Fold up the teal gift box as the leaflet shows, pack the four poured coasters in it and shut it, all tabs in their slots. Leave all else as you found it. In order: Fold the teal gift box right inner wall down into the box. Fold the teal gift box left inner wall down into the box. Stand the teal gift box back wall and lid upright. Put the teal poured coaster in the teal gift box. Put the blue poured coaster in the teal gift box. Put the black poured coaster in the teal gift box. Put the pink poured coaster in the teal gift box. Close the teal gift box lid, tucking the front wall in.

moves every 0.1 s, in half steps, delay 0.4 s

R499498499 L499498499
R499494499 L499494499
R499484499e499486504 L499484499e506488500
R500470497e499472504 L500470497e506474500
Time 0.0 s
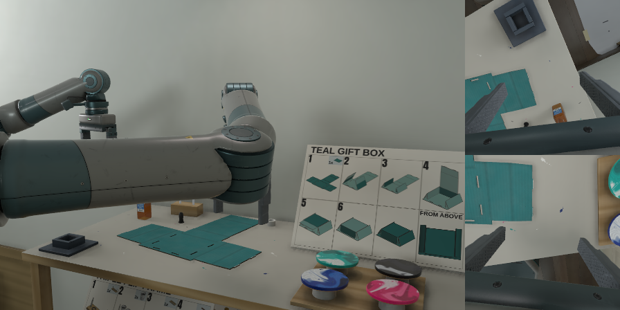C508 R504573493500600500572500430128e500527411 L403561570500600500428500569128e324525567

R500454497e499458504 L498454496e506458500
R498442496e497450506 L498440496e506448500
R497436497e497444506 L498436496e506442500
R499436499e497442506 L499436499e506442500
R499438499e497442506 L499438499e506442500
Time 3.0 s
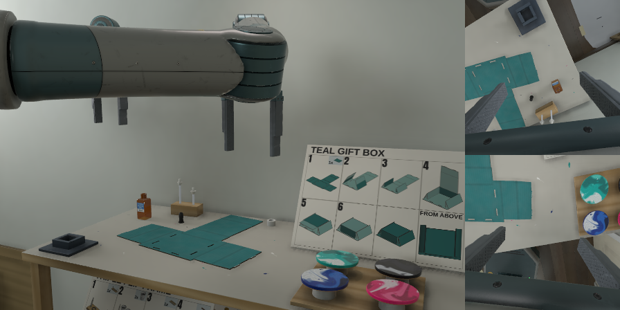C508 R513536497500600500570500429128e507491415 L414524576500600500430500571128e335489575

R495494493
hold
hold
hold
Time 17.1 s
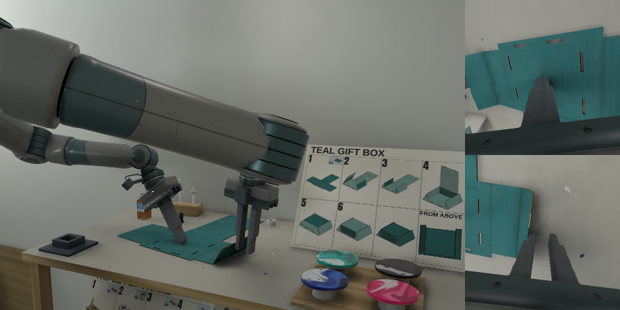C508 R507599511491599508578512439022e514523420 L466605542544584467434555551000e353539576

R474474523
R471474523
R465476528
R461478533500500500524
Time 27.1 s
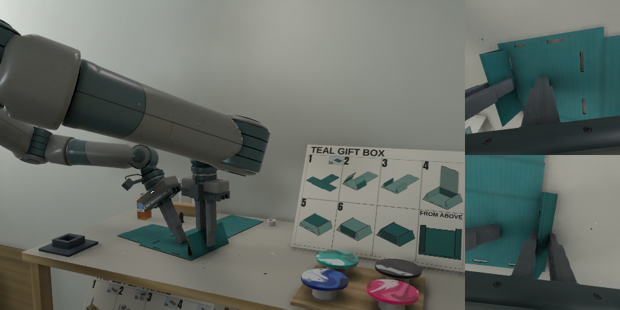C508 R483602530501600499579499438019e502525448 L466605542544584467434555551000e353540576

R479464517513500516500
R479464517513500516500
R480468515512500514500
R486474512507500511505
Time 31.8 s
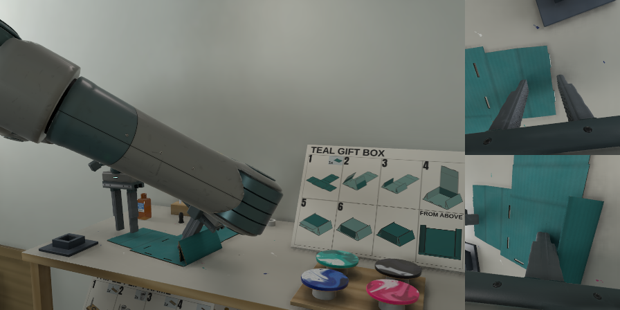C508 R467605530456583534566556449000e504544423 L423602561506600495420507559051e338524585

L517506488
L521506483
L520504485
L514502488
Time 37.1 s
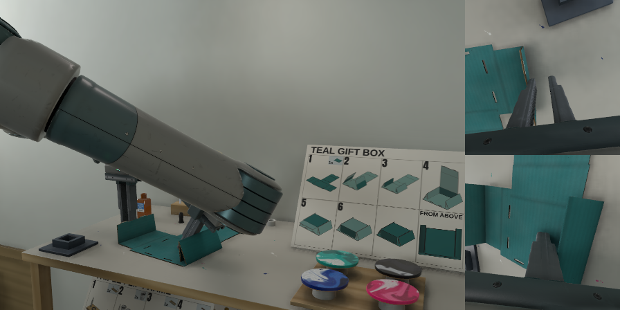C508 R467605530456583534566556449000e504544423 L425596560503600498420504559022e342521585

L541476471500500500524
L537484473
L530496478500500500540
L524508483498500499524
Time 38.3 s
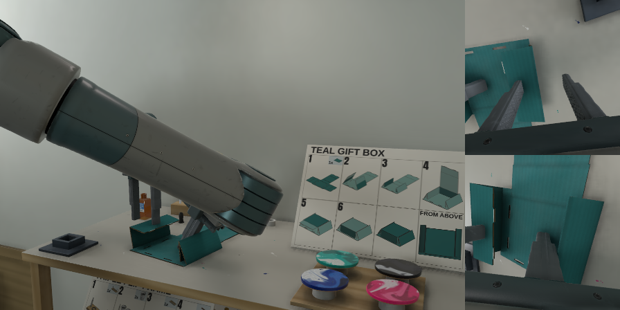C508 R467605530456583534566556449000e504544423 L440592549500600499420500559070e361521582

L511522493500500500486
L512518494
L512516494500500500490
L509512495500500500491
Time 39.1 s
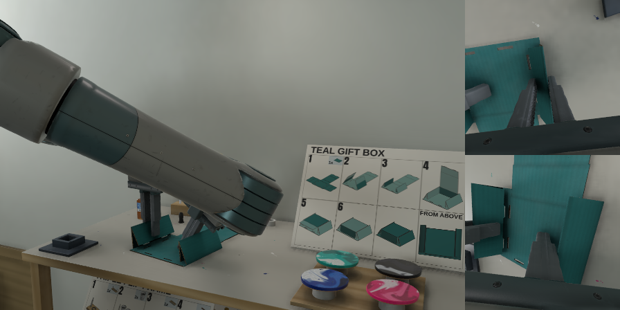C508 R467605530456583534566556449000e504544423 L444600546500600500420500559021e366526579

L509506495
L511506493
L512506492
L513506490
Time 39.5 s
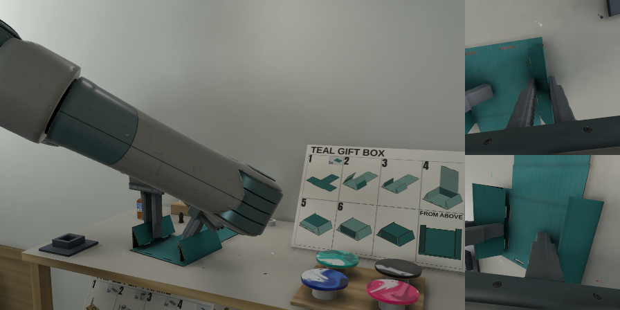C508 R467605531456583534566556449000e504544423 L445601545500600500420500559022e367527578

L513506490
L511504493
L509504495498500499495
hold
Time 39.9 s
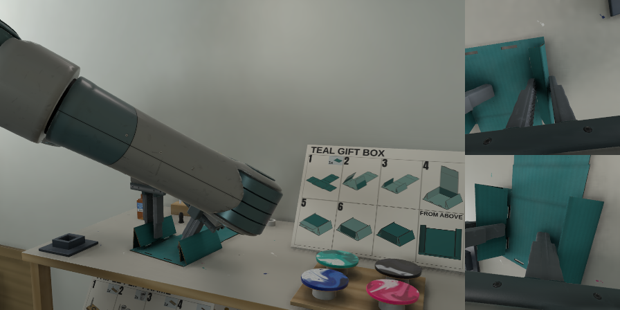C508 R467605531456583534566556449000e504544423 L446601545499600501420499559023e369527578

L508502496498500496492
hold
L509504495
hold
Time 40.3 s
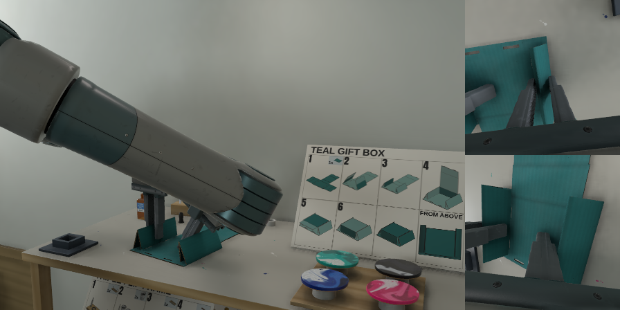C508 R467605531456583534566556449000e504544423 L446601544498600501419498559022e370527577

hold
L512500492497500495504
L516496490493502492508
L516484490492500488500e487494507
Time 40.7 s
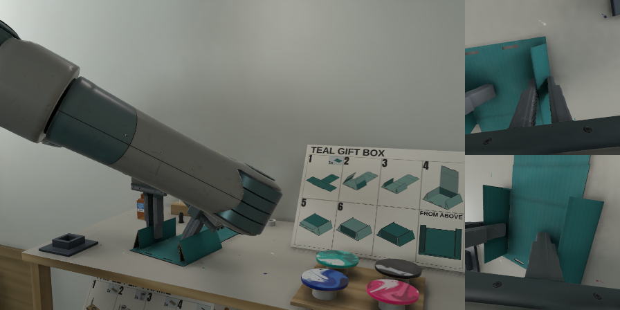C508 R467605531456583534566556449000e504544423 L446601544499600501419499559018e370527577

L519472489488500486500
L521462486488500483500
L520460485490500484500
L518468487490500487500
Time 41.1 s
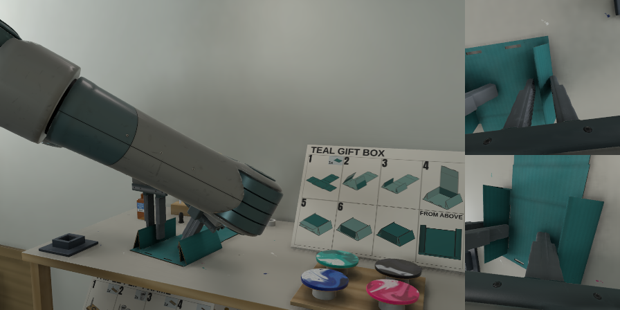C508 R467605531456583534566556449000e504544423 L447601544500600500420500560027e370528577

L514472488493500489505
L508468496
R498528499 L497462508495500496483
R494512501 L491458534487492494500
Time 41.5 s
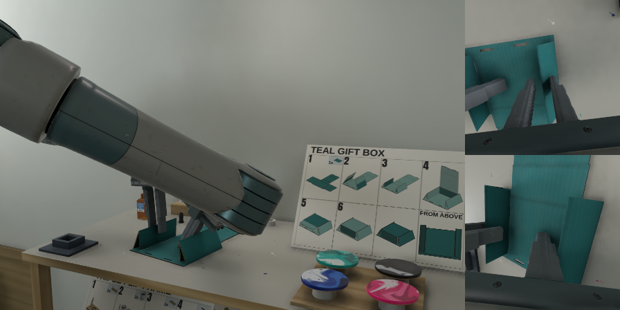C508 R467605531456583534566556449000e504544423 L449596542507600495420509559027e366526579

R491496505497500495500 L489462555478482493480
R487482513494500485500 L495474565466464498500
R484472520491500473514 L498484557457448506500
R489474520487502459507 L504492549449438513500
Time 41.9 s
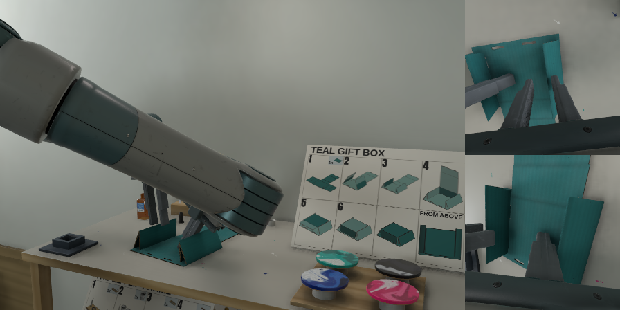C508 R467605531456583534566556449000e504544423 L450590542511599491420514559017e365524580

R500484516484504449500 L507496546448434515496
R504494514482506445510 L511496544448434517500e491516495
R506496515483506448540 L512498546448434517495e494516495
R506496512487506459500 L515500545448434517500
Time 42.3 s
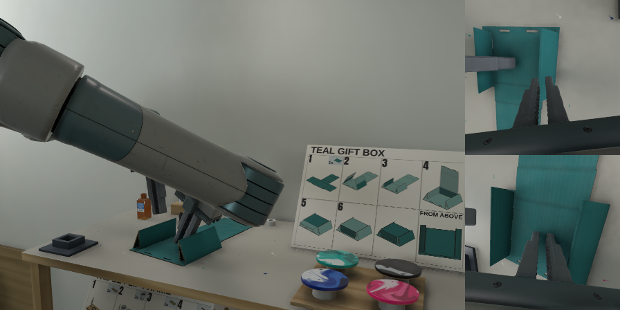C508 R465602533464588531571547447011e504541427 L449586552515595474410524536012e356524583

R505498507491504470540 L518504545449436516500
R505502504493502479531 L528524542455440515500
R504504501495500483526 L540544537460448514500
R503504502496500486500 L543558524473466509500
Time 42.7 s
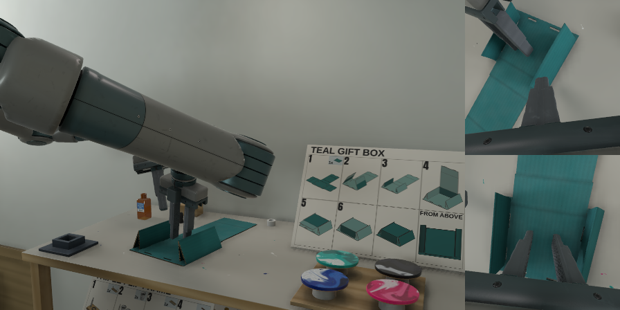C508 R465601536494597523579519442044e503533440 L451586560520585452402518491000e353526582

R503504500497500488506 L538558513486482504500
R501502498497500490500 L524542501
hold
R500500497500500497500
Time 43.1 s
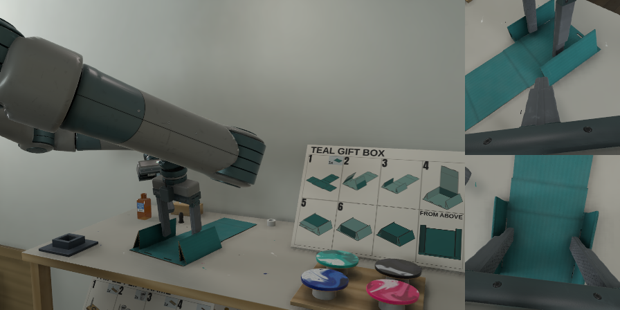C508 R466601537507598519580506440099e500530448 L456591568532572439411502455000e354532580

hold
hold
hold
R500498497
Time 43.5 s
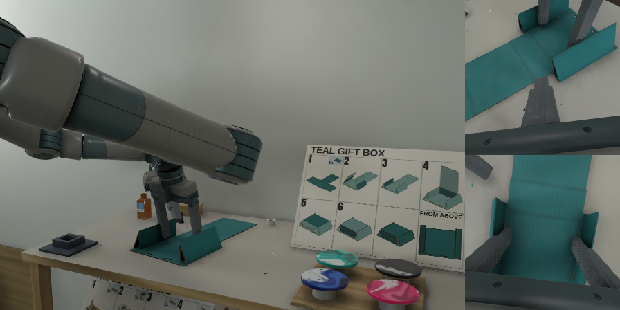C508 R466602537512598517580501440106e498530451 L460597569534570438413499451000e360536577

hold
R498496496 L500496497
R499496494
hold
L498496496
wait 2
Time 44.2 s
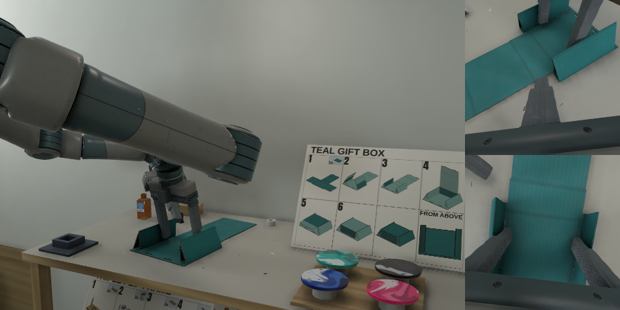C508 R466602537512598517580500440106e498530451 L460597569534571438413500451000e360536577

L500498497
R498498499500500500504 L501502496
R498498499500498500500 L502506494
R497498500500498500515 L502510491
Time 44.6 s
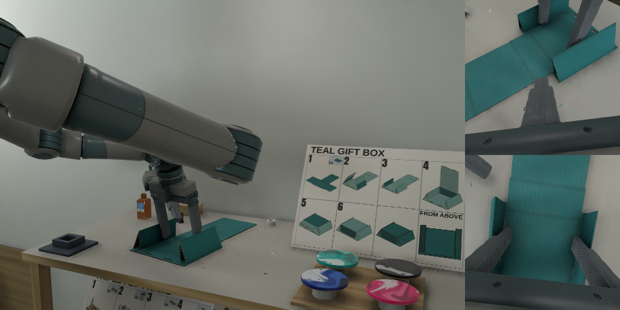C508 R466602537512598517580500440106e498529451 L460597569534571438413500451000e360536577

R498498499 L503512490
L503512490501498498500
L504514488
R500496497502500497500 L502514488
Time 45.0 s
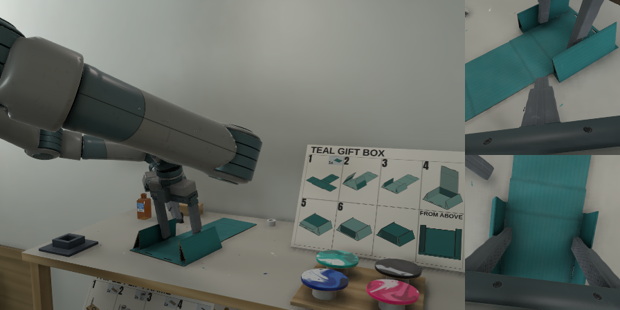C508 R466602537512598517580500441106e498529451 L460598569534571438413500451000e360536576

R499492494507500495500 L502514488
R498484493513500490500 L500510490
R496478492521500483500e508510481
R493472492526500480500
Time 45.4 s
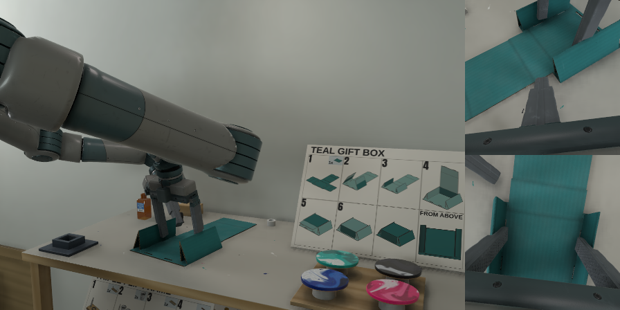C508 R466601537512598517581501441119e498529451 L461600568535571439413500450000e360537576

R493470489527500478500
R493470489526500480500 L506498492
R490474490525500481500 L516502480
R492478491520500485500 L529504467
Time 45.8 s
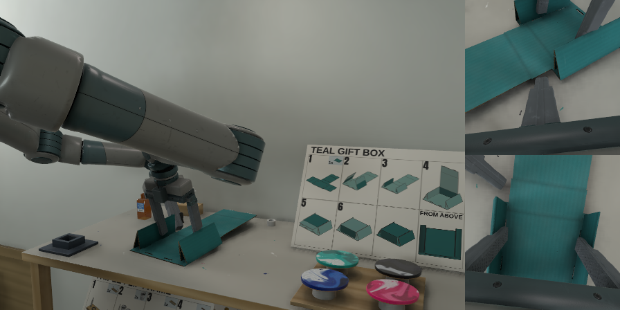C508 R466599537517596524581500441119e499530449 L461602567535571439413500450000e360539575

R495484491514500488500 L536502462
R498488493509500492500 L538502461
L540500463e538498487
L534488471
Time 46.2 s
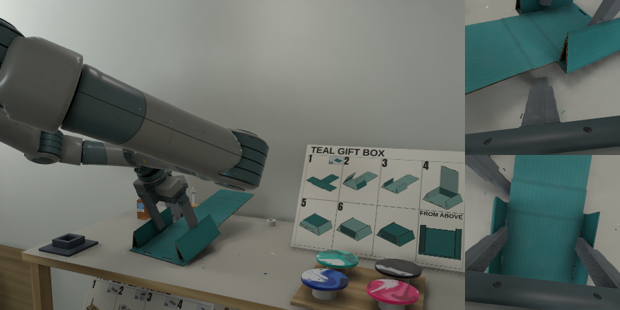C508 R464594535528587540581501441119e501531445 L463603565535570439413500450000e361539575

R500498497 L527464486
R500500497 L512450494
R500504497499498502500 L501450493
R498510499495498503500 L493458487
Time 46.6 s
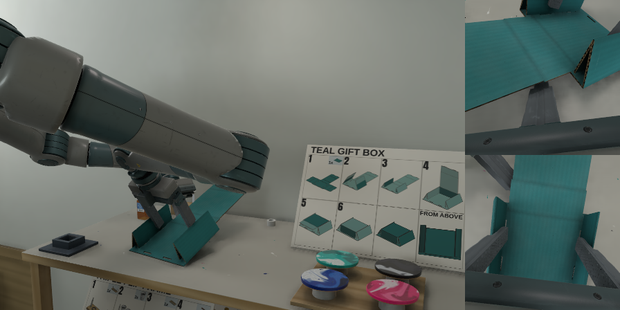C508 R464593535532584544581500441119e501532444 L469603559535571439413500450000e366540573

R499514502491498505500 L489468481
R502518504487498507500 L491476480
R502520507484498510500 L491484480
R504524508482498513500 L493492479
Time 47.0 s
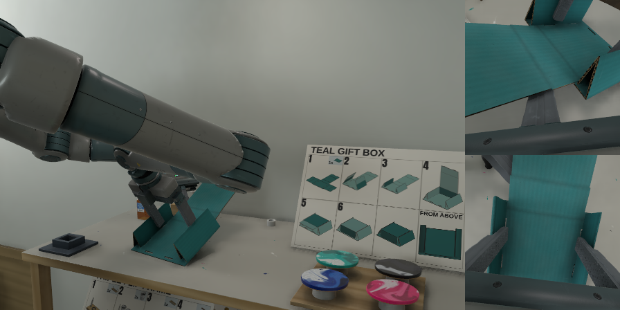C508 R464592534532584544580501440119e501532444 L471597557535571439413501450000e367537574

R505530509479498517500 L497500482
R505532509478498515500 L501506483
R505532509479500517500 L502508484
R505530507482500513500 L504510482
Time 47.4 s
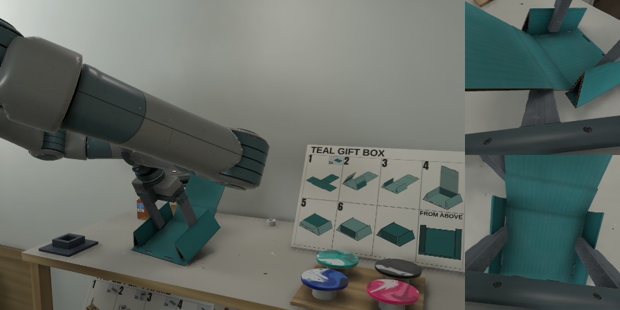C508 R464594535528588538580500441119e501531445 L470593555536570439413501450000e364536575

R503526505486500512500 L504510482
R503524502487500510500 L505506481
R502522501488500508500 L503504480
R502520501 L502502478
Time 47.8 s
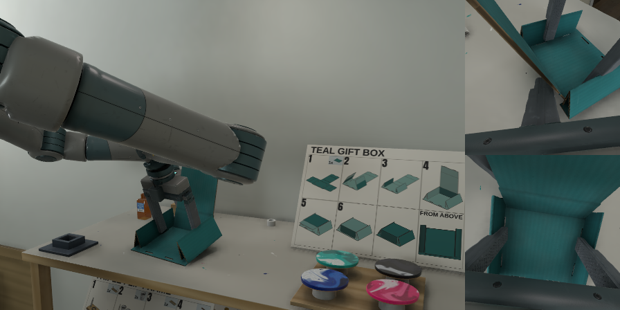C508 R465598537519595526581500441119e500529448 L470595553536571439413501450000e363537575

L499496479497500500500
hold
hold
hold
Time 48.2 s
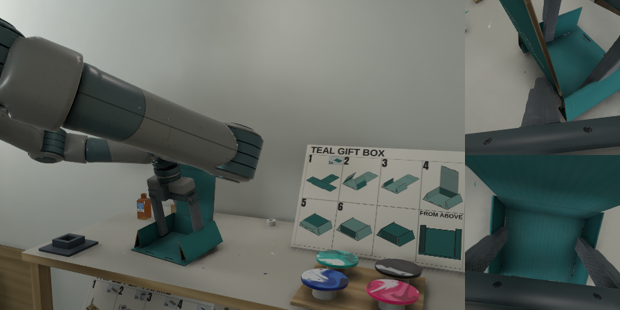C508 R466600537513598518581500441119e499529451 L470597552536572440414501450000e364538574

hold
R500518500
R501524498500500500497
R501530498
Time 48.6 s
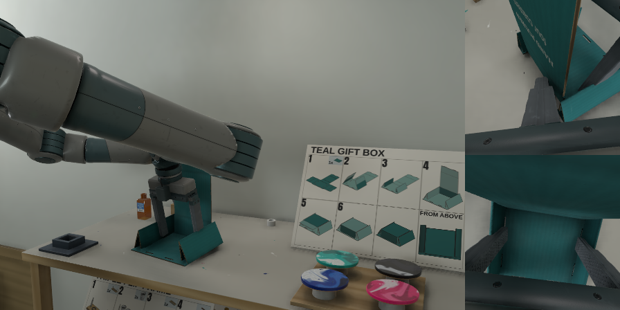C508 R466600537512598517580500441119e498529451 L470598551536572441414501449000e363539574

R502534497500500500496
R501528496
R502528494
hold
R502528494500500500497
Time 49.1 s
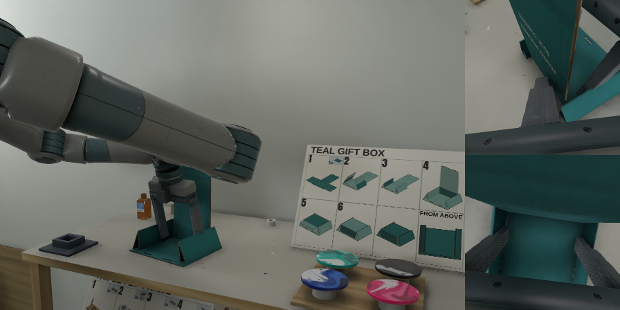C508 R466602537512598517581500441116e498529451 L470597550536571440414501450000e363539574

hold
hold
hold
R501504496501500498488 L512500492
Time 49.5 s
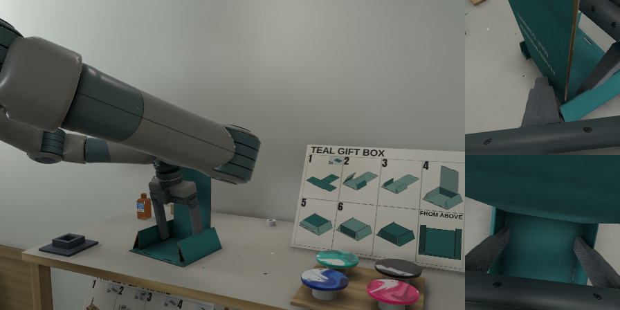C508 R466603537512598517581500441113e498530451 L470597550536571440414501449000e363539574

R499478494 L524502489
R491428485 L533504488500502500500
R486392466503504500507e526456487 L530500485500502500500
R507388437501514498500e539458464
R544400415502530497500 L507498491
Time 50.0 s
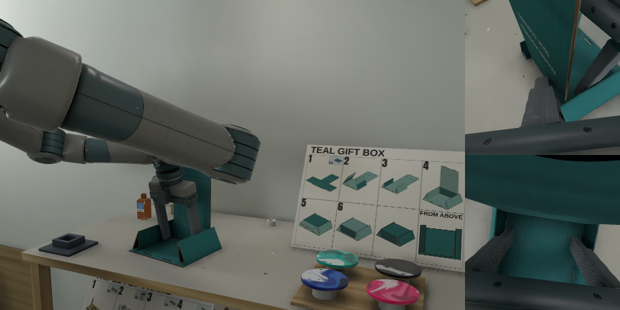C508 R466604536512598516581500441100e498530451 L471597550536571439414500450000e364539574

R596434402502550497500
R633468397502564497505
R657492395501568498500
R666500397500560500500
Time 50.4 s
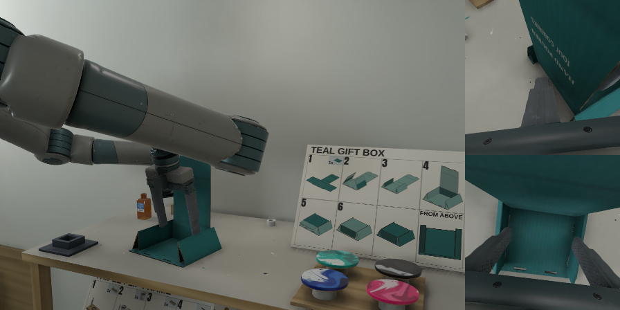C508 R465590532513598517579500439107e502524449 L476597548535570438413500451000e369539572

R667502400500540500500
R664502403
R661502411500494497500
R659500419500474497500
